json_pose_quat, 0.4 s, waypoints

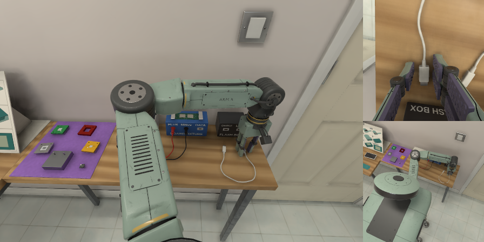R 645 -241 19, 0 0 -100, -15 99 0, 29. Base. Head 0 41. Camera 240 0 515, 75 0 -66, 0 -100 0
{"arm": {"position": [0.645, -0.241, 0.019], "rotation": [0.001, 0.074, -0.997, 0.000], "gripper": 0.029}, "base": [0.000, 0.000, 0.000], "head": [0.000, 0.721]}

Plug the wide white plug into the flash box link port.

{"arm": {"gripper": 0.000}, "head": [-0.002, 0.721]}
